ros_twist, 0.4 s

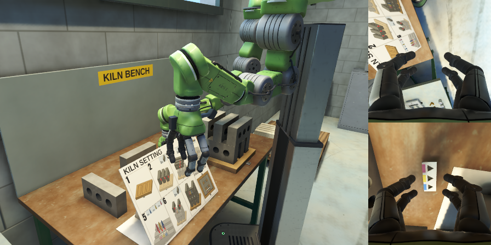R 464 28 70, -1 0 -100, -93 37 0, 56, tips 18 -36 147, 18 36 147, -18 36 147, -18 -36 146. L 356 500 354, 0 0 -100, -60 80 0, 57, tips 19 36 146, 18 -37 147, -18 -36 147, -18 36 147. Base. Camera 327 1066 681, 6 -93 -35, -100 -7 3

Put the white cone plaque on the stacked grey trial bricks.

right_twist: {linear: {x: -0.001, y: 0.003, z: -0.027}, angular: {x: 0.00, y: 0.00, z: 0.00}}
right_gripper: {position: 0.056}
right_thumb: {thumb_x: 0.000, thumb_y: 0.000, thumb_z: 0.000}
right_index: {index_x: 0.000, index_y: 0.000, index_z: 0.000}
right_middle: {middle_x: 0.000, middle_y: 0.000, middle_z: 0.000}
right_ring: {ring_x: 0.000, ring_y: 0.000, ring_z: 0.000}
left_twist: {linear: {x: 0.000, y: 0.000, z: 0.000}, angular: {x: 0.00, y: 0.00, z: 0.00}}
left_gripper: {position: 0.057}
left_thumb: {thumb_x: 0.000, thumb_y: 0.000, thumb_z: 0.000}
left_index: {index_x: 0.000, index_y: 0.000, index_z: 0.000}
left_middle: {middle_x: 0.000, middle_y: 0.000, middle_z: 0.000}
left_ring: {ring_x: 0.000, ring_y: 0.000, ring_z: 0.000}
cmd_vel: {linear: {x: 0.000, y: 0.000}, angular: {z: 0.000}}
